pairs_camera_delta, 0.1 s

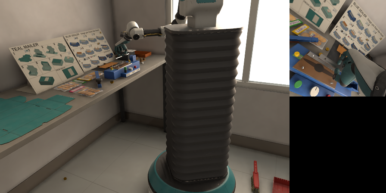R -166 -282 1697, 5 92 38, -86 -16 48, 5, tips 18 32 106, 18 61 108, 7 44 65, -10 42 58, -22 41 53. Base. Camera 1277, -5 -92 -38

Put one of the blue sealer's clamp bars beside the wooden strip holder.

position x=-13 y=-17 z=+42 rotation rx=-0.1 ry=-0.4 rz=-0.1 grip=-5 thumb thumb_x=+1 thumb_y=+2 thumb_z=-1 index index_x=+1 index_y=-6 index_z=-3 middle middle_x=+0 middle_y=+0 middle_z=+0 ring ring_x=+0 ring_y=+0 ring_z=+0 little little_x=+1 little_y=-1 little_z=+1 | base forward=+0 left=+0 turn_left=+0.0
